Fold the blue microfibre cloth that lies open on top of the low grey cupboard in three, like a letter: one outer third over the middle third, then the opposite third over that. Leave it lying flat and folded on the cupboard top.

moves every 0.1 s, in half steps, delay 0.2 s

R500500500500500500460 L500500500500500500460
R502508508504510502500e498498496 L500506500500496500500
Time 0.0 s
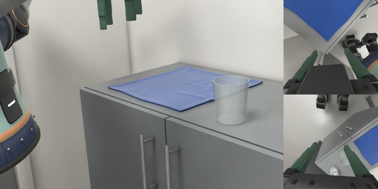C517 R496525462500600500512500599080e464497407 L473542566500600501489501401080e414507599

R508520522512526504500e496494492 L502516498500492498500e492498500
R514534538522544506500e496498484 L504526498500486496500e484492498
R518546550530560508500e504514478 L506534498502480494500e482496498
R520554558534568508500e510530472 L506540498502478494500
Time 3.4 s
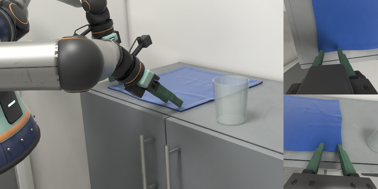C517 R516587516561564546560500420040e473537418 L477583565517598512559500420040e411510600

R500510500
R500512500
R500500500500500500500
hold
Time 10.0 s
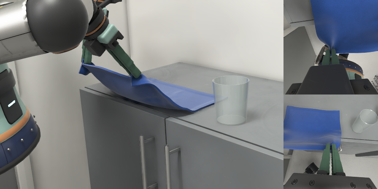C517 R494562496549579537560500420004e471517403 L459562539479597485560500420004e423513600

R542490530496500506500 L538488536484502522500
R552488538494500508500 L548486544480502528500
R556494542494500508500 L552494546480500530500
R558504540494502506500 L554502546480500530500
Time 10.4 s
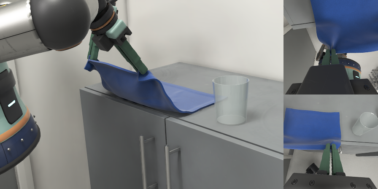C517 R501560500546582535560501420004e472517411 L466560545467591475560499420004e427510598

R558516538494502506500 L552512546480500528500
R554528536492500506500 L548524544480500528500
R548542532492500506500 L542540540480500530500
R540552524494502506500 L534550532482502528500
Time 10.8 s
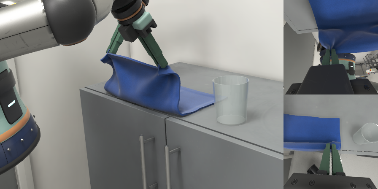C517 R513562510540586531560501420004e471519425 L478561554449576461560499420004e442505592

R530560516 L522558522486502520500
R518562508498502500500 L510560514494502510500
R510552500 L502550506
R506536496 L498536502
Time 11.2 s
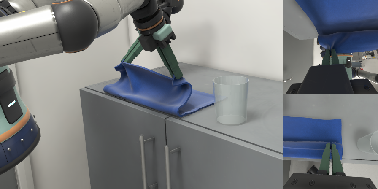C517 R520575515536589528560501420004e471526433 L485574559436560452560500420004e456512585

R504520494 L498520502
L498508504500500500500
hold
R504502496
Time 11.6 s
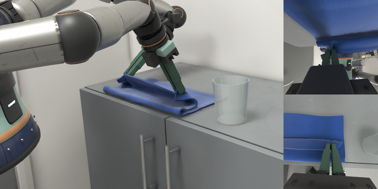C517 R520580515536589528560501420004e471528433 L486579559436560452560499420004e458514585

R504500494 L496498500
R498484492 L492484496504502498500
R492464490 L488466494506502496500
R484448484498500498500 L480450486508502492500
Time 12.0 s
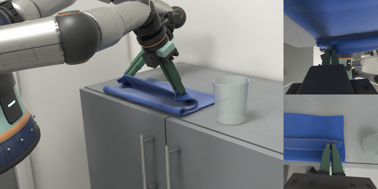C517 R520579515536589528560501420004e471527433 L485578559437560452560499420004e456513586

R476442478 L474440480508502492500
R468444472 L466442474508502490500
R460450468 L458450468510502490500
R452462462498500498500 L450462462508502492500
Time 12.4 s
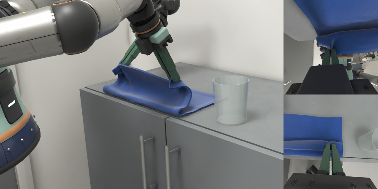C517 R514566511537589528560500420004e471520427 L480565555441568456560500420004e446507590

R450480460 L448478460506502494500
R466516472 L462512472502502500500
R486546488 L482544488496500508500
R510564504498500502500 L504560506492500512500
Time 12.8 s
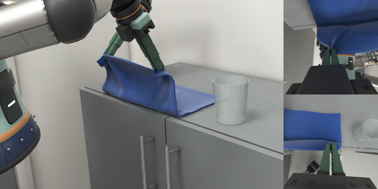C517 R505561505538588528560499420004e472517418 L471560548445573460559500419004e437507594

R526562516498500502500 L522562522492500512500
R536554526498500502500 L534556530492500512500
R544548530 L540548534494500510500
R546540530498502500500 L542538536496500508500
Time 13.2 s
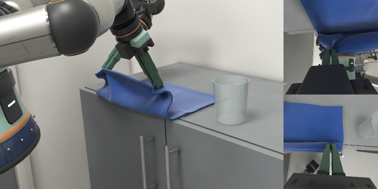C517 R508574507536589527560500420004e473524422 L473573550439565455559501420004e446510591

R546528530 L540528536498502506500
R538518524 L534520530
R528512516498500498500 L524514522
R516506508 L510506512
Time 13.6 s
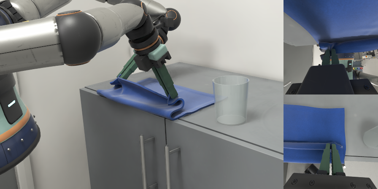C517 R517582514535590526560500420004e471529432 L483580557435560453559501419004e457514585

L502502506500500500500
hold
hold
R494498490498502502500 L490500494
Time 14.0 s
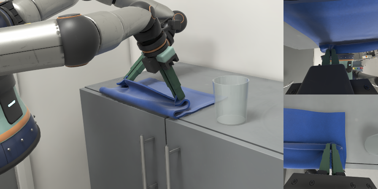C517 R520584515535590526560499420004e470530435 L485582559436560453559500420004e459515584

R484496484496502506500 L480500486500500502500
R482496482496500506500 L476498486
R484498484496500504500 L480498488
R490498490 L488500492498502502500
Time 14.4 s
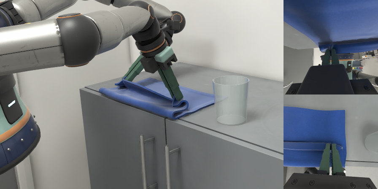C517 R517583513532591524560500420004e471529433 L482582556435559452560500420004e456514586

L494500498
hold
L498500500502500500500
hold
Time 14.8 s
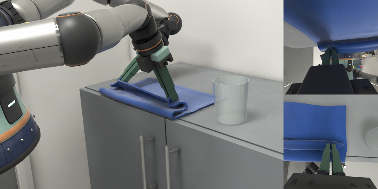C517 R515583512532592523560500420004e471529432 L481582555435558452559500420004e456514587

hold
R500480496 L496480500502502498500
R496458494 L494460498504502496500
R490442490502500498500 L488442492506500492500
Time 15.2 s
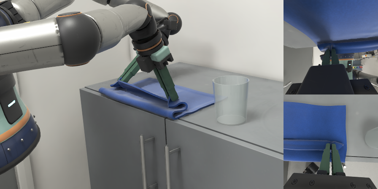C517 R515582512532592523560500420004e471528432 L481580555435560452560500420004e455513587

R484432486 L482434486506500492500
R474432478502502496500 L472436478506502492500
R464442472 L464444472506502492500
R454466464502500498500 L456466466
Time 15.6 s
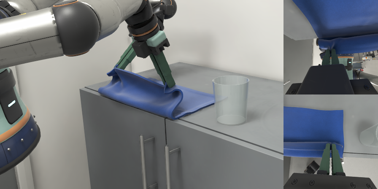C517 R512570510533591525560500420004e471521427 L478568553439565455560500420004e445508591

R452492462 L452494464
R474528478498500502500 L474530478494500506500
R500558498496500504500 L500556500492500510500
R520570514496500504500 L518568518492500512500
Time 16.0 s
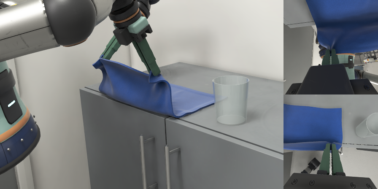C517 R503565503535590526560500420004e472519418 L469563546441568456560500420004e438509595

R530560522498500504500 L530562526494500510500
R538546528498500502500 L538550532494500508500
R544536530496502502500 L542536534496500506500
R538524526 L536524532
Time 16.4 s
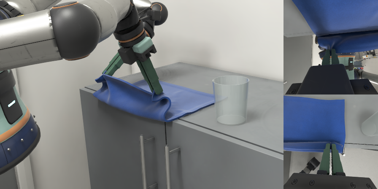C517 R508579507531592524560501420004e472526425 L473577550435560452560501420004e449512590

R530514520498500500500 L528514524
R518504510 L516506512500502500500
hold
hold
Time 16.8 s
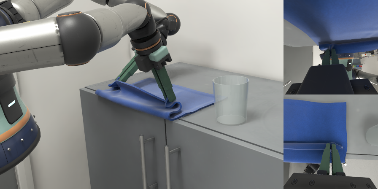C517 R515584512529593522560500420004e471529433 L481581555434557451560500420004e456514586

R502498498
R502498498500500500536 L500500502500500500536
hold
R504498500 L500498504
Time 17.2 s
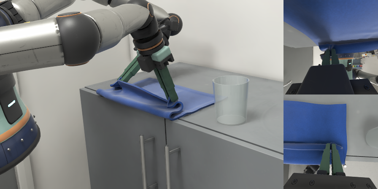C517 R515583512529593522560500420004e471529433 L481582555434557451560500420005e456515586

R506494502 L502496508
R510492500 L502494512
R516486500 L504486516
R520478502502500498500 L508478518
